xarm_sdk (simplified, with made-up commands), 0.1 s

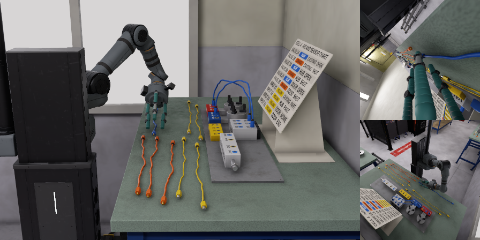R 198 -328 901, -88 2 -47, 47 -1 -88, 52. Base. Camera -1540 -414 1444, 96 -1 -29, -1 -100 -1
arm.set_servo_cartesian([198.4, -328.1, 900.6, -117.9, -0.2, 88.7])
arm.set_gripper_position(343)
base.move(0.0, 0.0, 0.0)

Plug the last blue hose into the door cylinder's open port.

arm.set_servo_cartesian([197.0, -329.1, 899.7, -118.0, -0.2, 88.9])
base.move(0.1, 0.0, 0.0)
